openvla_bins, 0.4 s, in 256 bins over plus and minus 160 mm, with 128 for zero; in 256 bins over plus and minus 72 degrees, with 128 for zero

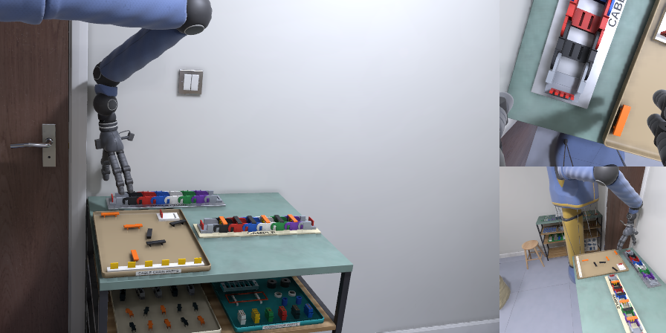R -452 50 1847, 5 96 29, 56 21 -80, 152, tips 0 -90 177, 15 89 178, -15 88 178. Base. Camera 717, 10 -95 -29

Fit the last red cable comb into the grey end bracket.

138 129 124 125 152 137 204 128 139 127 128 114 127 128 116 127 128 128 128
